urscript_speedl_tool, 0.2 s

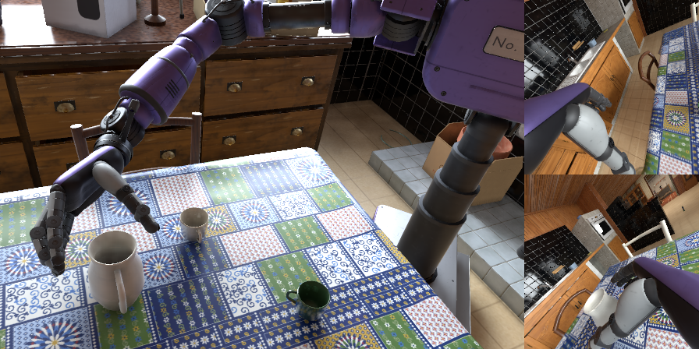R -234 665 587, 55 26 -79, -82 0 -57, 163, tips 27 -13 217, 37 175 220, 7 177 219, -22 178 213, -49 177 182. L 501 493 403, 0 100 0, 36 0 93, 168, tips 26 18 216, 37 -182 218, 7 -183 219, -22 -184 213, -49 -181 180. Camera 1546, 8 61 79, 99 -13 0

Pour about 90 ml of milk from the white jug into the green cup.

speedl(in_tool([-0.028, 0.003, 0.086, 0.00, 0.00, 0.00]), a=5) # right
rq_move(40) # right
set_thumb([0.001, 0.039, 0.002]) # right
set_index([-0.001, -0.030, 0.002]) # right
set_middle([0.000, -0.029, 0.000]) # right
set_ring([0.000, -0.030, 0.000]) # right
set_little([0.000, -0.016, 0.007]) # right
speedl(in_tool([0.000, 0.000, 0.000, 0.00, 0.00, 0.00]), a=5) # left
rq_move(0) # left
set_thumb([0.000, 0.000, 0.000]) # left
set_index([0.000, 0.000, 0.000]) # left
set_middle([0.000, 0.000, 0.000]) # left
set_ring([0.000, 0.000, 0.000]) # left
set_little([0.000, 0.000, 0.000]) # left
